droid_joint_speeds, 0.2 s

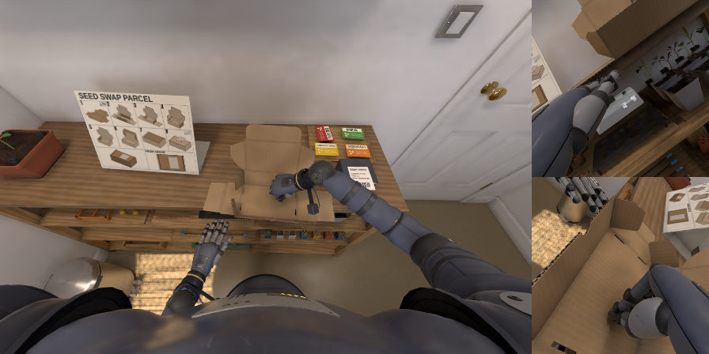R joints 28 31 -50 102 59 -62 -41, 447 -54 836, 12 0 -99, 11 99 1, 0, tips 11 47 123, 21 44 123, 4 52 125, -13 51 122, -28 53 110. L joints -43 8 -5 103 -34 13 38, 297 163 736, 52 -19 -83, -82 18 -55, 27, tips 55 -104 74, 26 -141 100, 4 -150 106, -18 -145 97, -40 -123 85. Torso joints 766. Base. Head 0 56. Camera 118 -1 1465, 56 0 -83, 0 -100 0

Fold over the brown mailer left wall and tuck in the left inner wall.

[-0.01, 0.02, 0.01, 0.00, 0.02, 0.01, -0.02, 1.00, 0.000, 0.000, 0.000, 0.000, 0.000, 0.000, 0.000, 0.000, 0.000, 0.000, 0.000, 0.000, 0.000, 0.000, 0.000, 0.00, -0.01, -0.01, 0.01, -0.01, -0.02, -0.01, 0.72, 0.000, 0.000, 0.000, 0.000, 0.000, 0.000, 0.000, 0.000, 0.000, 0.000, 0.000, 0.000, 0.000, 0.000, 0.000, 0.000, 0.000, 0.000, 0.00, 0.00, 0.00]
